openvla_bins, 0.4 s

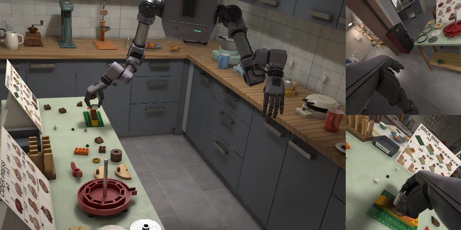R -419 -50 1970, -10 91 40, -95 3 -32, 25, tips 15 27 124, 22 67 125, 5 66 125, -11 40 58, -27 38 54. L 386 -23 1527, -10 91 40, 17 -38 91, 96, tips 15 12 123, 26 -105 124, 5 -106 125, -16 -106 122, -40 -102 103. Base. Camera 1730, 10 -91 -40

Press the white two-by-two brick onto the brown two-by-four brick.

123 128 143 128 128 128 27 128 128 128 128 128 128 128 128 128 128 128 128 128 129 127 128 128 128 128 128 128 255 128 128 128 128 128 128 128 128 128 128 128 128 128 128 128 128 128 128
